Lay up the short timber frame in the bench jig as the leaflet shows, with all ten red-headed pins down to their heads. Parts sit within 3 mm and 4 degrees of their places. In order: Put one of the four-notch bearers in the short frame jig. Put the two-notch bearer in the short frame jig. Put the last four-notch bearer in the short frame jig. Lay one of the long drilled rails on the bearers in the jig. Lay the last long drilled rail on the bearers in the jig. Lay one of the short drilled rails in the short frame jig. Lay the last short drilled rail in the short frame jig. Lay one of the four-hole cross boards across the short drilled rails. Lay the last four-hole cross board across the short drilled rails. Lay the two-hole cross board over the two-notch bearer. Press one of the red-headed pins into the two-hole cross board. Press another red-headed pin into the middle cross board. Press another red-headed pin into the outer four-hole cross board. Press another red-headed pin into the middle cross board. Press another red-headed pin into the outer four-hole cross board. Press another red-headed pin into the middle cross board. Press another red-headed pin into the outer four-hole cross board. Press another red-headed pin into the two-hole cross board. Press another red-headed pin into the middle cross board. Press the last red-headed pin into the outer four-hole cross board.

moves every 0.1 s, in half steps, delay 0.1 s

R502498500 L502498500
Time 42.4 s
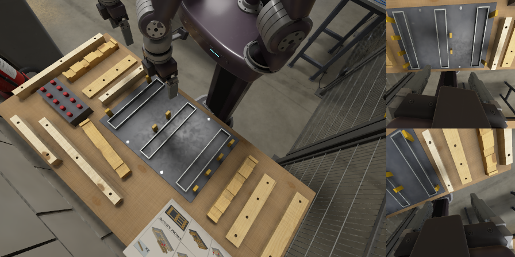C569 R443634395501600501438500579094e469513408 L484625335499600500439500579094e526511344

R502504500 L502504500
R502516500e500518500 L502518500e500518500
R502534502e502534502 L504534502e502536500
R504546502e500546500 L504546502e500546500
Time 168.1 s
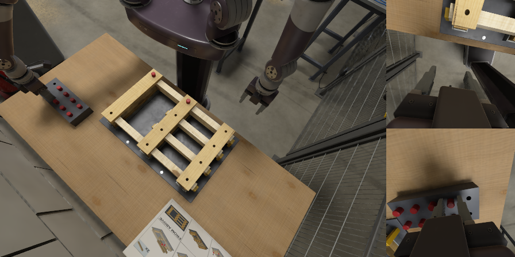C569 R357682352501600500423500563032e394575384 L570657335500600500422501563069e558534355

R502500502
R500500502
hold
hold
hold
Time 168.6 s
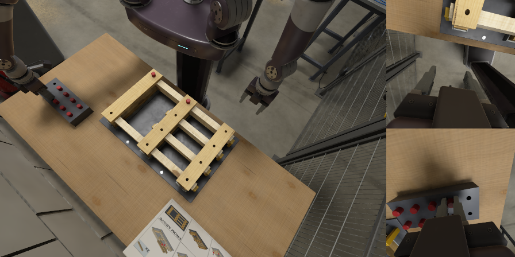C569 R357682352501600500423500563017e394575384 L570657335500600500422501563069e558534355

R500486502
R500468502
R502442502
R502426502
R502426502
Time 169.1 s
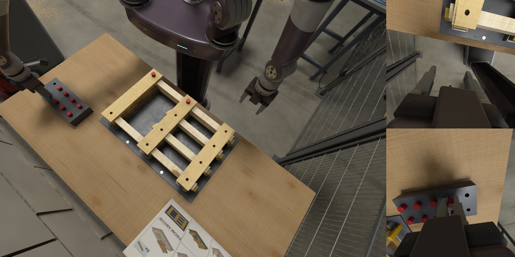C569 R357676352501600500423500563017e395570385 L570657335500600500422501563069e558534355

R502438502
R500458502
R500474502
hold
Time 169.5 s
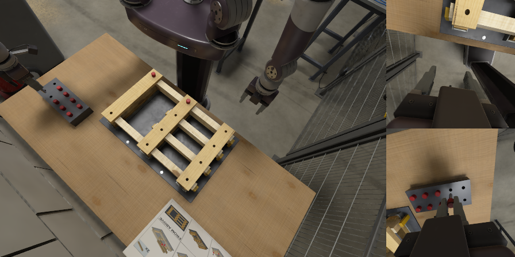C569 R357663352501600500423500563017e398561387 L570657335500600500422501563069e558534355

R502494502
hold
hold
hold
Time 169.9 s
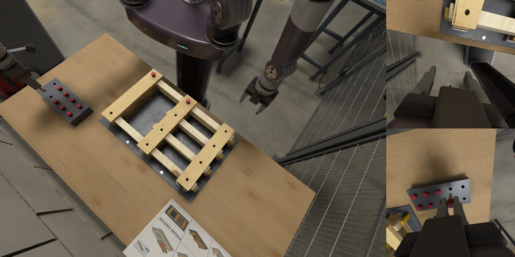C569 R357662352501600500423500563017e398560387 L570657335500600500422501563069e558534355

hold
hold
R502498502
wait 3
B502502504
B506509515
B512520531
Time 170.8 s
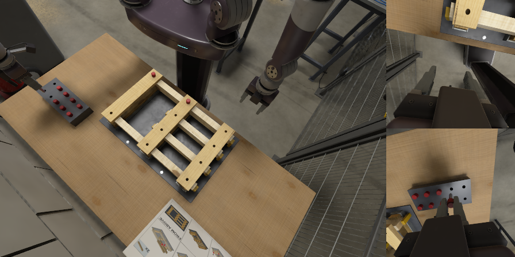C569 R358662351501600500422501563017e398560386 L570657336500600499422501562069e558534355

B519530546
R510496492 B524538559
B526543567
B527546571
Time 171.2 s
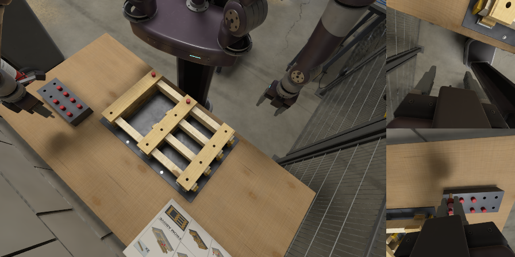C569 R383662311501600501413500549017e417560353 L595658333500600500412500548069e580534350

B527546570
B525542565
B522536556
B517528544
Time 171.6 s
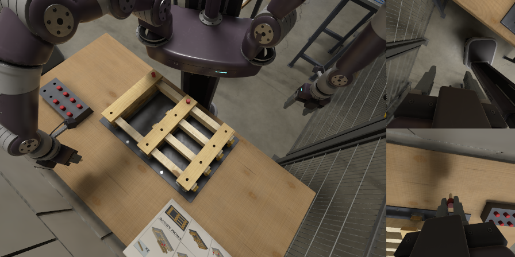C569 R418662274500600501405500531017e443560322 L623658335500600500405500531069e604534349

B511518528
B504507512
hold
hold
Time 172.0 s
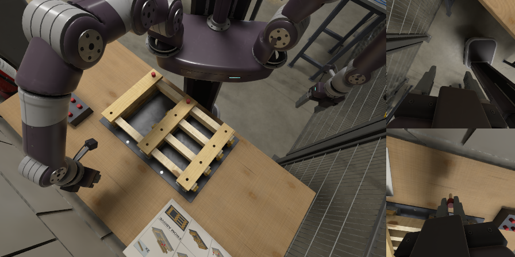C569 R429662266500600501404500526017e451560314 L629658337500600500403500526069e610534350

hold
hold
hold
hold
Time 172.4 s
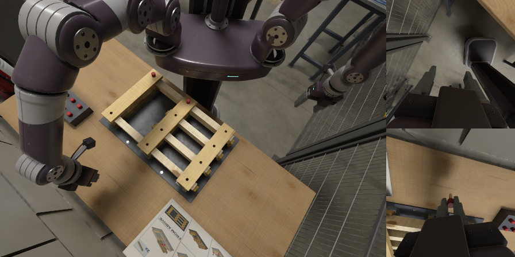C569 R428662266500600501404500526017e451561314 L629658337500600500403500526069e610534350

hold
hold
hold
R502496502
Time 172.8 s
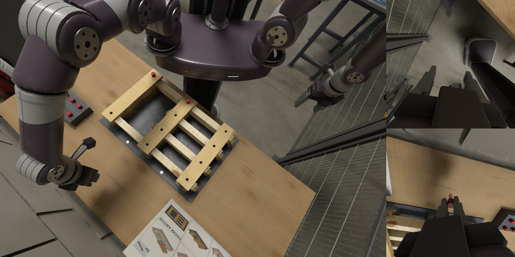C569 R428662266501600501404500527017e451560314 L629657337501600500403501526069e610534350

R508484504
R518470510500502500500
R546464521500506500500
R577468534500508500500
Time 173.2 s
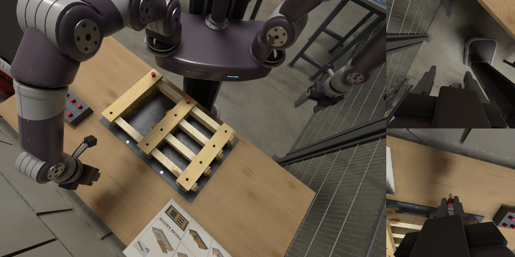C569 R431658267500600500404500528017e453557315 L629657337501600500403501526069e610534350

R597476540500510500500
R605484542502510498500
R605490544502510498500
R603494544502510498500
